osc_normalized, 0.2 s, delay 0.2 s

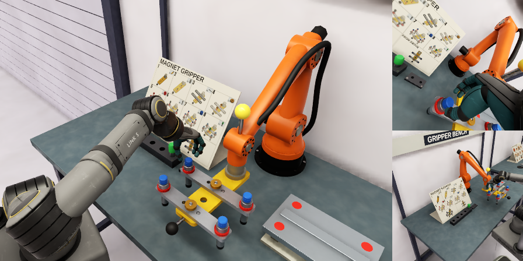R 454 -45 210, 0 0 -100, 100 -3 0, 33, tips 12 16 105, 17 62 105, 3 62 105. Base. Camera 105 -602 782, 45 67 -60, 83 -55 1

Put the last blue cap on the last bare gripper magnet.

[0.005, 0.002, -0.039, 0.000, 0.000, 0.000, 0.17, 0.000, 0.000, 0.000, 0.000, 0.000, 0.000, 0.000, 0.000, 0.000, 0.000, 0.000, 0.000]
